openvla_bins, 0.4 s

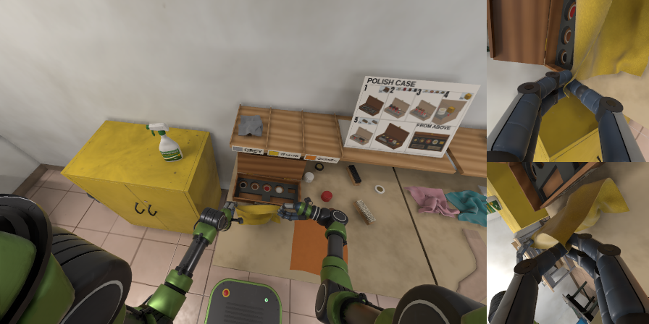R 179 236 913, -73 20 65, 52 78 34, 0, tips 0 -5 146, 12 5 148, -12 3 147. L -48 213 931, 29 -28 92, 0 96 29, 0, tips 0 6 146, 12 -3 148, -12 -3 147. Base. Camera 1811, 0 -60 -80

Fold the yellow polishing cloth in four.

124 112 84 128 128 128 0 128 128 128 128 128 128 128 128 128 126 110 86 128 128 128 0 128 128 128 128 128 128 128 128 128 128 128 128
